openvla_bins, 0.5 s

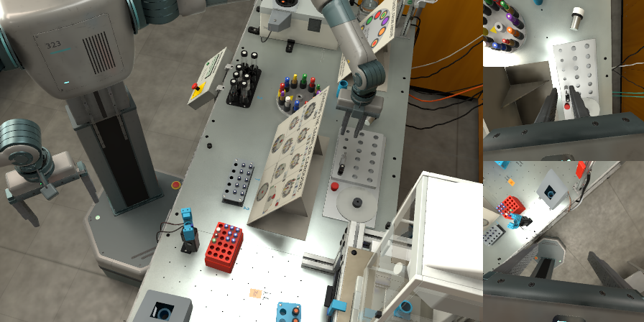R -408 109 1071, 0 56 83, -90 37 -25, 128. L 348 -94 1491, -1 54 84, 96 24 -14, 30. Base. Camera 2254, 0 -56 -83

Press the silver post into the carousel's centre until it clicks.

128 128 128 128 128 128 255 125 147 140 128 128 128 61 128 128 128
